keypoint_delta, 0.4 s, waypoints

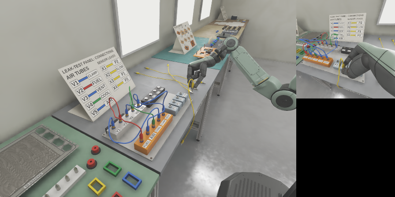R 222 402 743, -28 79 -55, -86 5 50, 0, tips 17 41 148, 22 66 151, 8 54 75, -13 51 67. Base. Camera 1410, -1 55 84, 100 2 0

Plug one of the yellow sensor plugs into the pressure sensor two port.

R443522549506503504507504505t506528490i506471487m500499501r500500500 B500500500
